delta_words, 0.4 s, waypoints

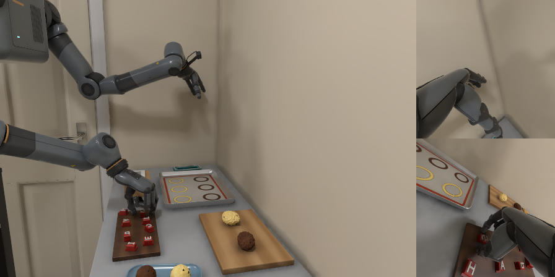R -191 388 810, 1 100 0, 100 -1 -8, 18, tips 17 22 123, 26 70 125, 6 44 75, -13 40 67. L -35 65 1290, 40 91 12, -6 15 -99, 96, tips 17 13 122, 29 -106 123, 6 -107 125, -18 -107 121. Camera 418, 0 20 98, 100 -1 0

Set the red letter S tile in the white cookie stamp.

R down 3 open 1t500500501i500500500m500500499r500500500 L right 0 tipnear 1t500500500i500500500m500500500
